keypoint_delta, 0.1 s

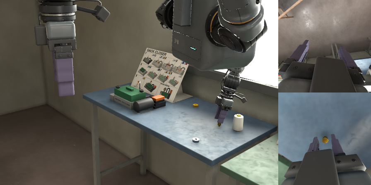R 421 686 1533, -22 97 -1, -6 0 100, 40. L -152 197 620, 0 100 0, -31 0 95, 94. Base. Camera 1550, 0 33 94, 100 -1 0

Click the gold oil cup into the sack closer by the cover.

R500515500500500500500500500 L500500500 B500500500
